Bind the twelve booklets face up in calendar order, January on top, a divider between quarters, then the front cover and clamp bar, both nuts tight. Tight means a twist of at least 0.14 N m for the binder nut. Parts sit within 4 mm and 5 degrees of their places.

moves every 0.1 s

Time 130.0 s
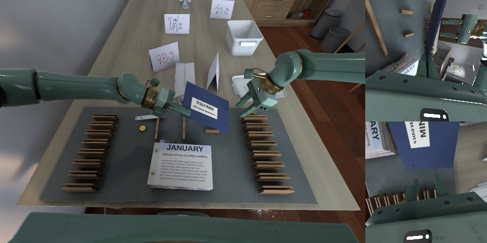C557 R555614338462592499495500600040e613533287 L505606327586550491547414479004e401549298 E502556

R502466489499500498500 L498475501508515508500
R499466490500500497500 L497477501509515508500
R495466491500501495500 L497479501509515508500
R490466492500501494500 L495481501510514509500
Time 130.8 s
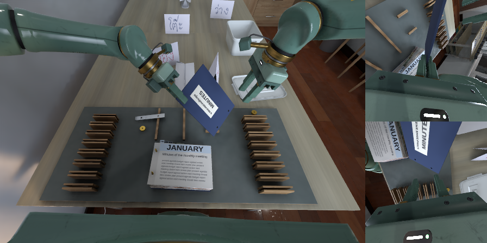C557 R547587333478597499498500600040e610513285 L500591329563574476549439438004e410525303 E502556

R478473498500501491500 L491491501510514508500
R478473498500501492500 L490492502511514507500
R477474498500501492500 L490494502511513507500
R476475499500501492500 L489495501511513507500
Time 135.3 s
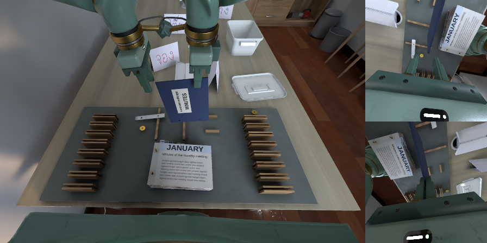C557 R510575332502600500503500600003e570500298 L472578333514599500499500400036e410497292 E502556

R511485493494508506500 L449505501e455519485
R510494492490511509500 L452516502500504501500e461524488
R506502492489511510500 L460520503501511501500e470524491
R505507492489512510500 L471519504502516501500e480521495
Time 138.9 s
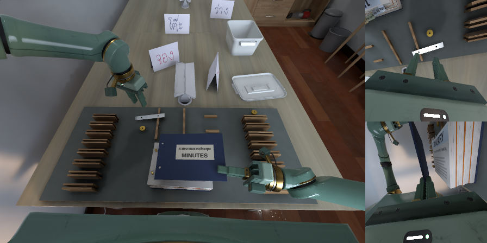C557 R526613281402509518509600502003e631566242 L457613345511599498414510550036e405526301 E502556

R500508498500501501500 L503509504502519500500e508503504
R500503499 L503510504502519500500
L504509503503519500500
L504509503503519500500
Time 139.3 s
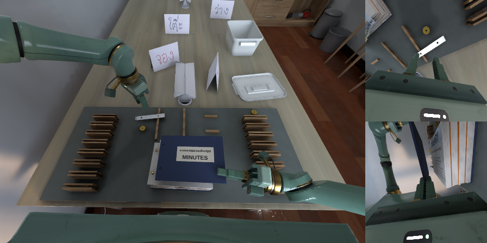C557 R526616280402508519509600501003e631568242 L459618347511599498431508572036e408528302 E502556

L503509504503519500500
L504510504503519500500
L504509504503519500500
L504509503502519500500
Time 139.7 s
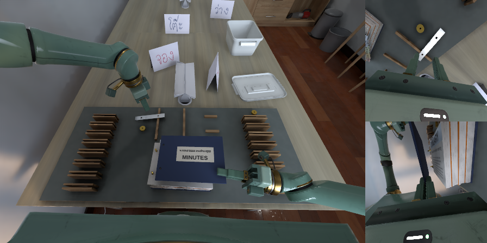C557 R526616280402508519509600501003e631568242 L460622348510599499455505589036e411531304 E502556

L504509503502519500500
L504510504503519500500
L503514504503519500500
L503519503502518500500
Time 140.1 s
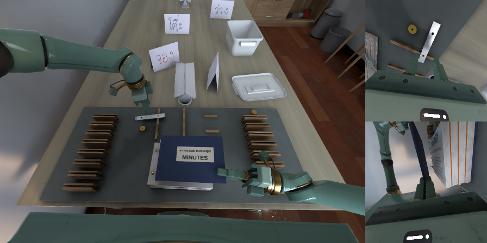C557 R526616280402508519509600501003e631568242 L462627350510599500482502598036e413535305 E502556

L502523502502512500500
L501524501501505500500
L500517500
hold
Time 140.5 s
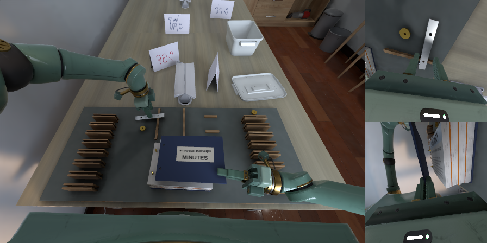C557 R526616280402508519509600501003e631568242 L463636351510599499493501600036e417542306 E502556

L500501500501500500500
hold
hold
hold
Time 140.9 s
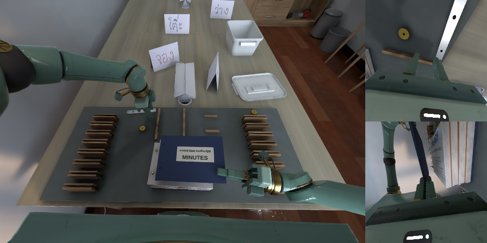C557 R526616280402508519509600501003e631568242 L463637351510599500494501600036e417542306 E502556

hold
R491500499499500500500 L493499504500500502500
R483502498498499500500 L485500511500499503500
R483502498498499500500 L478502518500499505500
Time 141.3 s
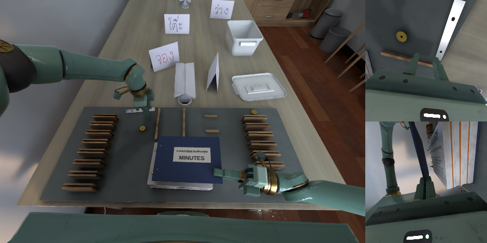C557 R522616280402509518509600500003e629570243 L460637353508600500493500600036e417542306 E502556

R487501499 L473503521500499506500
R492502499499500501500 L476502519500499505500
R496504499 L483500513500499504500
R499507499 L490500507
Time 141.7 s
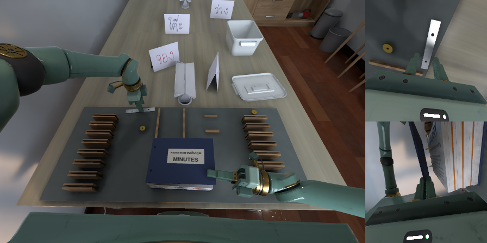C557 R518618279402509518509600498003e627573244 L450638361501600500492501600036e420545306 E502556

R500508500 L496500503
hold
R500501499
hold
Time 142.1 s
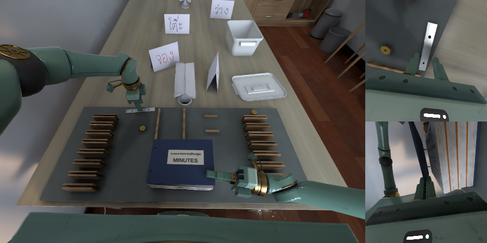C557 R518620279402509518509600498003e627575244 L449638361500600500491500600036e420545306 E502556

hold
R500500500 L499503500
R500501500 L498507499500499500500
R500503499 L497512499500498500500
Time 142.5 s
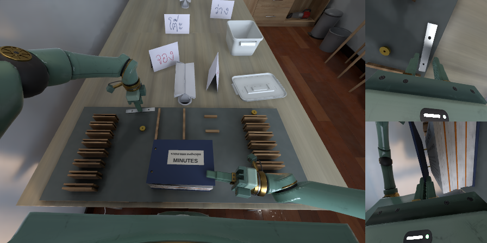C557 R518620279402509518509600498003e626575244 L449640361500600500491500600036e421546306 E502556

R500505499 L497515499500498499500
R500506500 L497514499
R500506500 L498510499500499500500
L499505499500499500500
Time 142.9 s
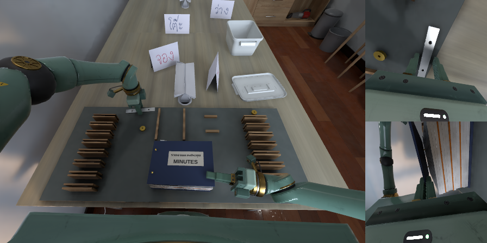C557 R518623279402509518509600498003e626576245 L447645361501600499489501599036e422551306 E502556

R500500499500500500500
hold
hold
R500500500500500500515 L500499499500500500464
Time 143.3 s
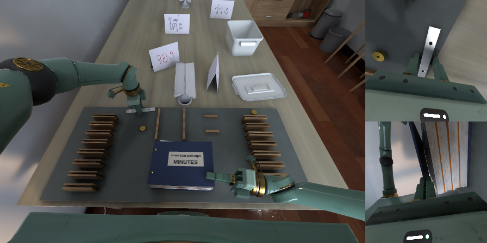C557 R518623279402509518509600498003e626576245 L447646361501600499489501599036e422551306 E502556

R500500500500500500511
hold
hold
R501499499 L500498500
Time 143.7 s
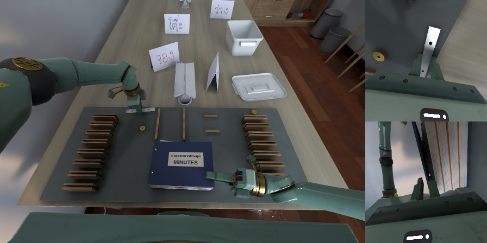C557 R518623279402509518509600498015e626576245 L447646361501600499489501599021e422551306 E502556

R506499499 L500493500
R512499499 L500485499
R520500499 L502473493500496500500
R526499499501499499500 L505464485500492500500
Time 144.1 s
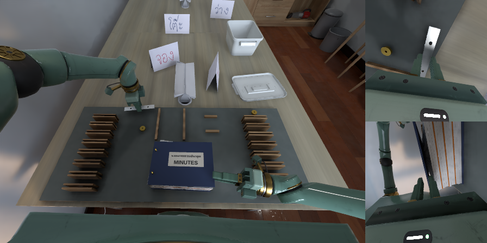C557 R525623279402509517509600498015e628573243 L448637359501600500484500599021e418545306 E502556

R525493502505494496500 L507460476500487500500
R520486506508490493500 L508461470499483500500e474469492
R516483509510487491500 L509468468499481500500
R514484510510486490500 L509478467499481500500
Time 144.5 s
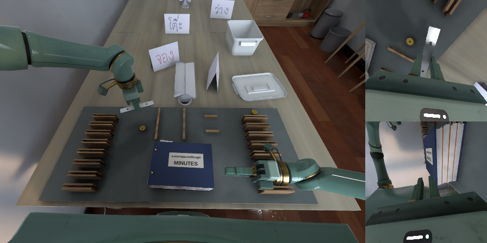C557 R533617282402518505519597512014e632563245 L452622347501600501461500592021e408531303 E502556

R514485511511486491500 L510485466499481500500
R514488512511486492500 L510491466499481499500
R513492513511486493500 L510495467499481499500
R512495513511485494500 L510498467499481500500
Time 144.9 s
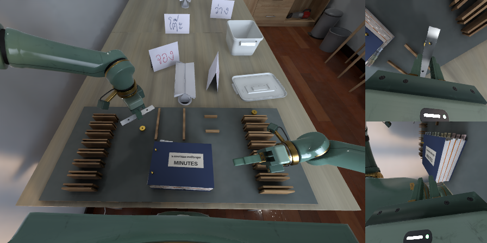C557 R539613287405530488525591532014e633556250 L456619333501600500437501577021e403527300 E502556

R512498513511485496500 L510500467499481500500
R512500514512485496500 L509500467499482500500
R511501515512485497500 L509500467499482500500
R511503515511485497500 L510500467500481500500
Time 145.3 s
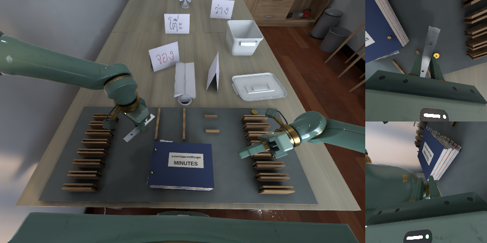C557 R544613294411538474520583552014e631555257 L460619319501600500418501557021e401527299 E502556

R511504515511485497500 L510501467500481500500
R511504515512485498500 L510501467499481499500e502502501
R511505515512484498500 L510500467499481499500e502504501
R511505515511484497500 L509500467500481500500e503507502
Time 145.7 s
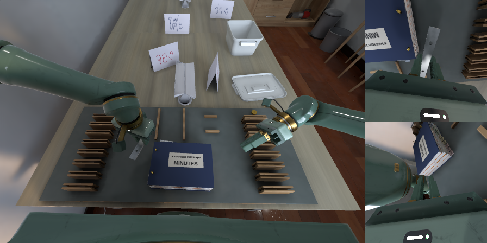C557 R549615301420546461508572569014e626556266 L465620305501600500405501532021e401528299 E502556

R512505515511485497500 L509500467500481500500e505508503
R512505515511485497500 L509501468499481500500
R512505516512485498500 L508500474499485500500
R512505516512485498500 L506500481499489499500
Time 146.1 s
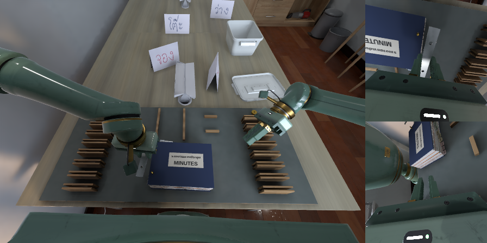C557 R555618307431555453493559580014e621555274 L468620293501600500400501508021e403532300 E502556

R512505516511485497500 L503500490
R511504515511485497500 L501500496500498500500
R506503509507491498500
hold
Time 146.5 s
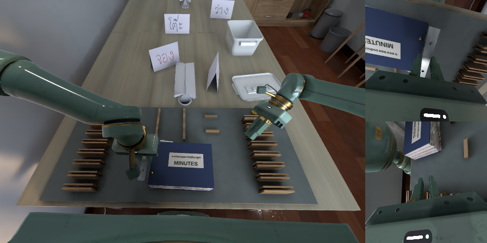C557 R558619312441563450481550585014e617554280 L469620291501600500400501505021e404533301 E502556

hold
R500499500500500500500
hold
hold
R505502506505494499500
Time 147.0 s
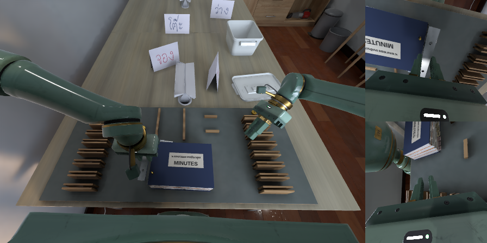C557 R558619313441563450480550585014e617554280 L469620291501600500400501505021e404533301 E502556

R511504513510487498500
R512505517511484498500
R512505517511484497500
R512504517512485497500
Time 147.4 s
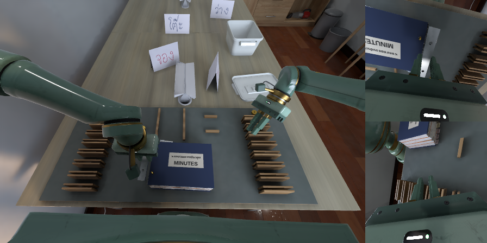C557 R563621319454572449464537585014e612552285 L469620291501600500400501505021e404533301 E502556

R513505517512485498500
R513505518512485498500
R512505518512485497500
R512504519512485497500
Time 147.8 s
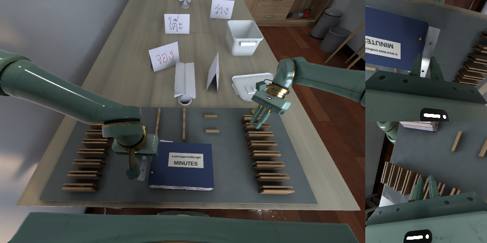C557 R568624327467582453446524581014e608549289 L469620291501600500400501505021e404533301 E502556

R512504518511485497500
R512504518512485497500
R512505519512484498500
R512505519512484498500
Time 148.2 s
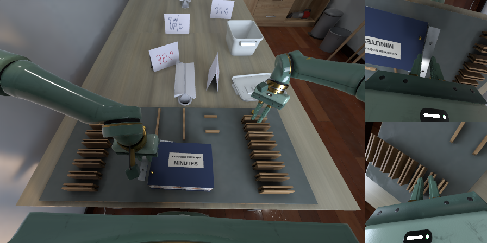C557 R574626335480590462429513569014e604548292 L469620291501600500400501505021e404533301 E502556

R512504519512485497500
R512503519512485497500
R512503519511485498500
R511504519511485498500
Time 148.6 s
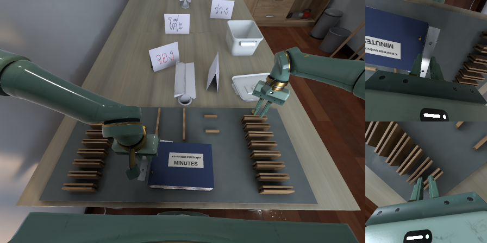C557 R579628344490596474415505552014e603547293 L469620291501600500400501505021e404533301 E502556

R511504520512485497500
R511504520512485497500
R511504520512485498500
R511509519512485498500
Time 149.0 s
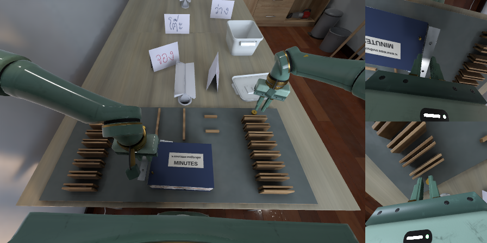C557 R583630352497599489405501532014e603547294 L469620291501600500400501505021e404533301 E502556

R511514518511486498500
R507520512507491499500
R502522504503497499500
R500515500
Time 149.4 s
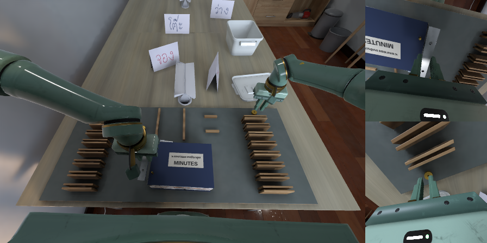C557 R586638358500600499402500519014e601552294 L469620291501600500400501505021e404533301 E502556

R500506500501500500500
hold
hold
hold
R500499499500500500521
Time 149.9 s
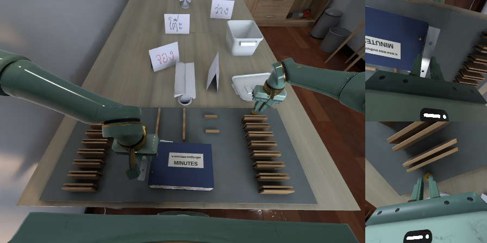C557 R586639358500600500402500518014e600553294 L469620291501600500400501505021e404533301 E502556

hold
hold
R500500500
R500501500 L503500500
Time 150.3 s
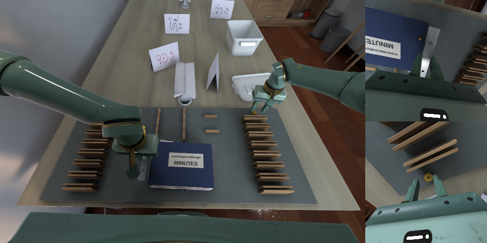C557 R586639358500600500402500518035e601553294 L469620291501600500400501505021e404533301 E502556

R499504500 L510501499
R498508501 L514501499500499500500
R497511502 L513500500
R496511502 L509501499
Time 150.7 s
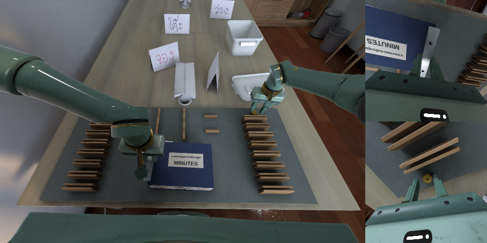C557 R586642358500600500402500518035e598555294 L473620291501600500400501504021e408535303 E502556

R497509501 L505504499
R498505501 L502506500
R500502500 L500506500
L500507499
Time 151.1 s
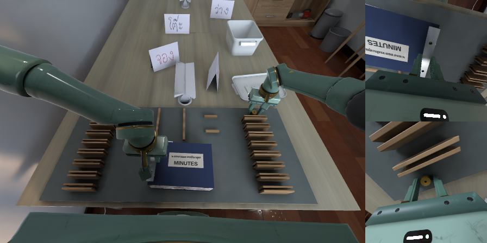C557 R585645359500600500402500518035e596557295 L475623291501600500400501504021e410537304 E502556

L500510499
L500510499
hold
hold
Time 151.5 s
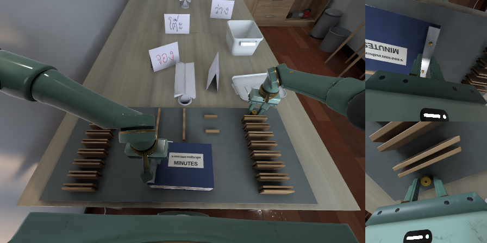C557 R585645359500600500402500518035e596557295 L475626291501600500400501504021e411539304 E502556

hold
R500500499500500500464 L500500500500500500515
hold
hold
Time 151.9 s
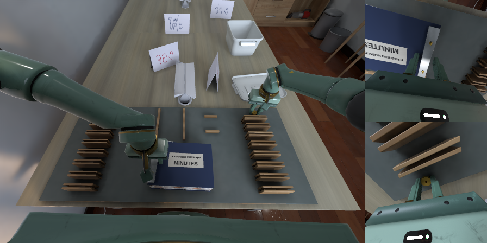C557 R585645359500600500402500518023e596557295 L475626291501600500400501504036e411539304 E502556

hold
R500492500 L500493499
R500478500 L500483499
R500463500 L497480504500496501500
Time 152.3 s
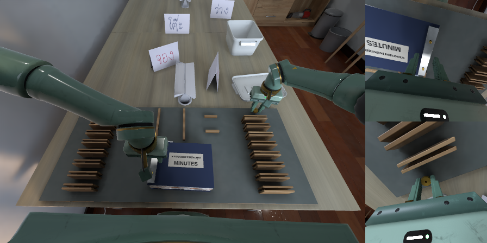C557 R585639359500600500402500518023e598555294 L475622291501600500400501503036e410537303 E502556

R500451499 L494486513500489500500
R500450499 L491495520500483500500
R500457499 L489502522500482500500e488500495
R500471499499489500500 L489505522500481500500
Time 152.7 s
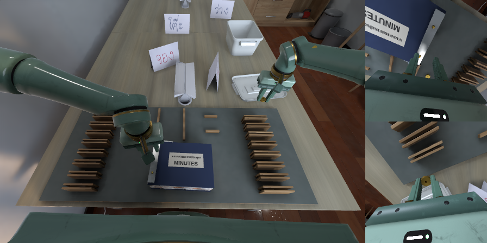C557 R585620359500600501401500517023e605543293 L471620300501600500402501480036e405535301 E502556

R500487499499468500500 L490505522500481500500
R499496500500453500500 L490506523500481500500
R499499500500448500500 L490506523500482500500
R500500499500447500500 L489506522500482500500
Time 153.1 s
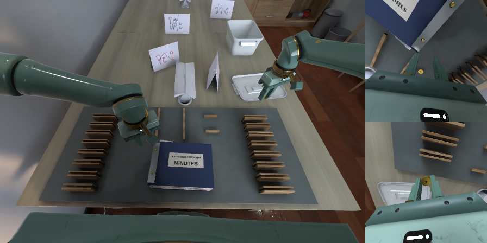C557 R585619358500600500413500451023e605540293 L467623309501600499412500453036e401538299 E502556

R500500499500448500500 L489505522501481500500
R500499500500448500500 L490506522501481500500
R500499500500447500500 L490506522500482500500
R500499500500447500500 L490505522500482500500
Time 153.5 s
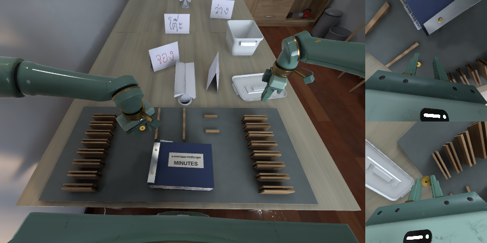C557 R585619359500600500473500404023e605539293 L462626319500600500428500431036e399541298 E502556

R500499499500447500500 L490505522500482500500
R500499499500448500500 L490506522501482500500
R500500499500448500500 L490506522501481500500
R499500500500447500500 L489509522500481500500
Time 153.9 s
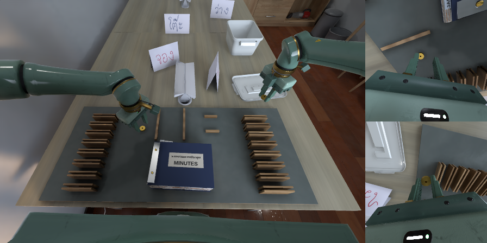C557 R585619358500600500548500412023e604538293 L458629329500600500450500413036e399544297 E502556

R500499500500447500500 L490514522500482500500
R500499500500459500500 L492520517501486500500e507511502
R500499499500480500500 L496523508501493500500
L499518502
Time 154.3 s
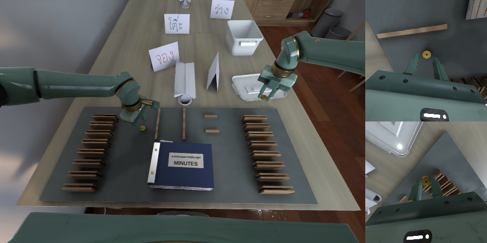C557 R585619359500600499583500444023e604538294 L455638334500600500465500406036e401549298 E502556

L500510499
R500499500
hold
L500499500
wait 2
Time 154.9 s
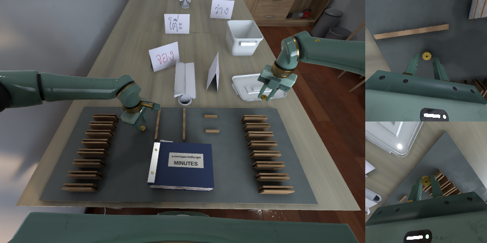C557 R585619359500600499583500444023e604538294 L455639335500600500465500407036e402550298 E502556

L500502499
L500505499
L499509499
R500499499500499500500 L499511499
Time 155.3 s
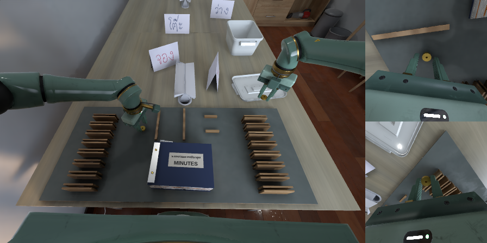C557 R585619359500600499583500444023e604538294 L455641334500600500464500407036e402552298 E502556

L499510499
L499506500
L500503500
R500500500
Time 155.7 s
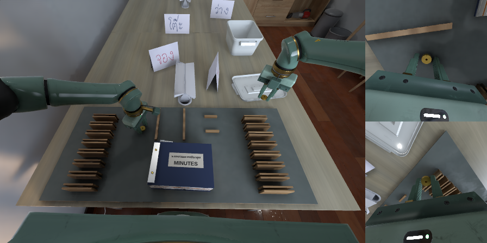C557 R585619359500600499583500445023e604538294 L454645334500600500464500407036e403554298 E502556

hold
hold
L500499499500500500464
hold
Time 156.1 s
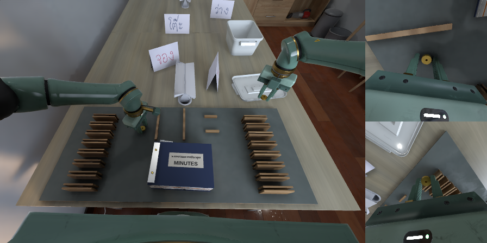C557 R585619359500600499583500445023e604538294 L455645334500600500464500407023e403554298 E502556

hold
hold
L500498500
L500489500
L500477499
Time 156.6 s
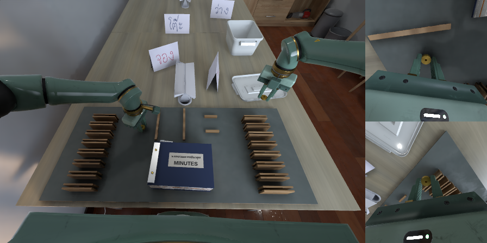C557 R585619359500600499583500445023e604538294 L455641334500600500464500407023e402553298 E502556

L500463498500497500500
L500453496500495500500
L504453486499494500500
L509460475499494500500
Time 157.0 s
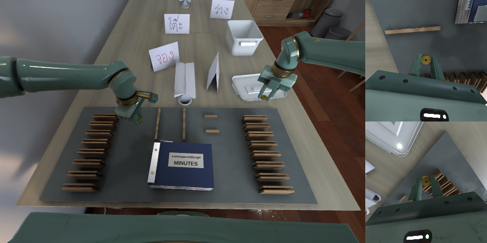C557 R585619359500600499583500445023e604538294 L456623331500600501471501404023e397543297 E502556

L513472463499494500500
L516483455499494500500e496491498
L517491451499494500500e500496500
L518495450499494500500
